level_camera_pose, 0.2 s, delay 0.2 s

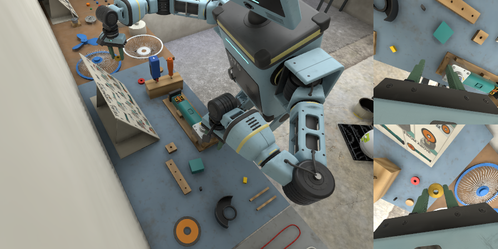R -330 700 932, 0 100 0, -99 0 16, 36. L 124 721 448, -1 100 1, -70 -1 72, 53. Base. Camera 861, 2 81 59, 100 -3 0
R417675483500600500401500516036 L531680362499600501430499572053 B500500500

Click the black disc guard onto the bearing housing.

R431659478500600500403500523026 L536684339500600500416500554063
